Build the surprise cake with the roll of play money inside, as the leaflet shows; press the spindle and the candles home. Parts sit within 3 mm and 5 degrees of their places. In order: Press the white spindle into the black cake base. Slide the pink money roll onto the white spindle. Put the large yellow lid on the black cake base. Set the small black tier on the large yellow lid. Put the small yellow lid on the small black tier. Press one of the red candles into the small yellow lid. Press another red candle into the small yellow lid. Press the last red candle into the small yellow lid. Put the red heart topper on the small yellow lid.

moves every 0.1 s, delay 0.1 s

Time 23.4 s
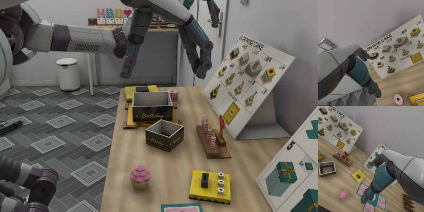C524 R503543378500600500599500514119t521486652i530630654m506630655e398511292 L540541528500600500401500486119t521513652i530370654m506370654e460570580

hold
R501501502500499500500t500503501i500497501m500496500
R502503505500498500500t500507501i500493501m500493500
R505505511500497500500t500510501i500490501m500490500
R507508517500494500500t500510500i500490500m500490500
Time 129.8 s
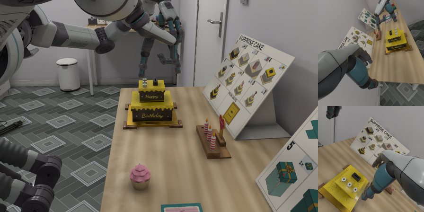C524 R504572474500600500596500529066t522498654i522616655m509554593e454496353 L513563564500600500450500586068t522486653i530398655m506398654e425577632

R514503487500492500500t500509500i500490500
R515503486500490500500t500510500i500490500
R515503485500490500500t500509500i500490500
R516503484500490500500t500509500i500490500
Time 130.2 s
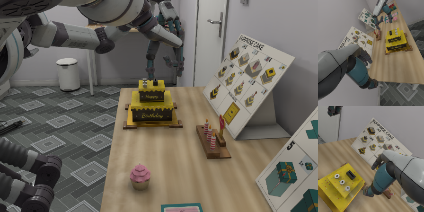C524 R509573468500600500591500541048t522510654i522603655m509554593e450501347 L513563564500600500450500586068t522486653i530398655m506398654e425577632

R516504485500490500500t500509500i500490500
R516504485501490500500t500509500i501489500
R516504486501490500500t500509499i501489500
R516504485500491500500t499510500i500495500
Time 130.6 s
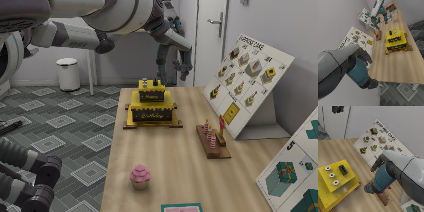C524 R515575463500600500585500553033t522520654i522591655m509554593e448505343 L513563564500600500450500586068t522486653i530398655m506398654e425577632

R516504485500491500500t500510500i500496500e496514491
R515504486500490500500t500501499i500496499m500500499
R515503485500490500500t500499500i500499500m499500500
R516503485500490500500t500502500i500499500m500500501
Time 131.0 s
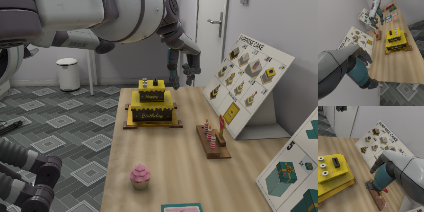C524 R522576456500600500577500564019t521530653i523584655m509554593e446511339 L513564564500600500450500586068t522486653i530398655m506398654e425577632

R516503485500490500500t500503500i500498500m501500500
R516503485500490500500t501508499i501492499m500500497
R516504485500491500500t500502500i500501500m499500500
R516505485500491500500m500500501
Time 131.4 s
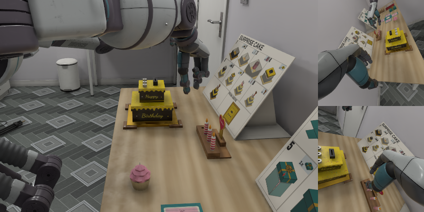C524 R528577450500600500566500575015t522532653i523580654m509554592e445514337 L513563564500600500450500586068t522486653i530398655m506398654e425577632

R515505486500491500500
R514507487500491500500
R512510489500492500500
R509515491500494500500
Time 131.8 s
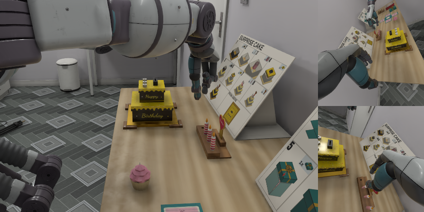C524 R534580444500600500556500583016t522533653i523583655m509554593e446517337 L513563564500600500450500586068t522486653i530398655m506398654e425577632

R507518493500495500500
R506520494500496500500
R504519495500497500500
R503517496500497500500
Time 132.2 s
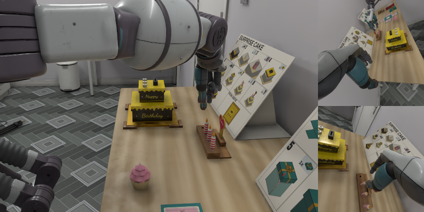C524 R538587441500600500549500587016t522533653i523584655m509554593e448521337 L513563564500600500450500586068t522486653i530398655m506398654e425577632

R503512497
R502507499500499500500
R501503500500499500500
hold
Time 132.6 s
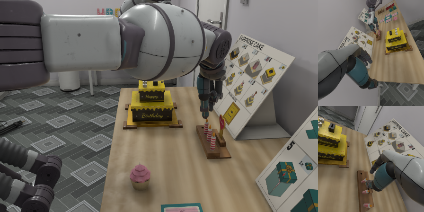C524 R539592439500600500546500589016t522533653i523584655m509554593e449523337 L513563564500600500450500586068t522486653i530398655m506398654e425577632

hold
hold
R500501500
R500503500
R499507500
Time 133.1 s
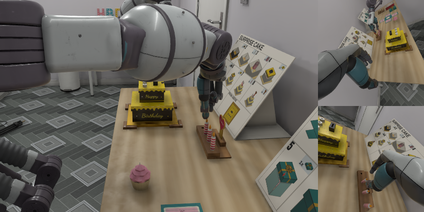C524 R539593440500600500546500589016t522533653i523584655m509554593e449523337 L513563564500600500450500586068t522486653i530398655m506398654e425577632

R499510500
R499512500e501507499
R500513500
R500515500
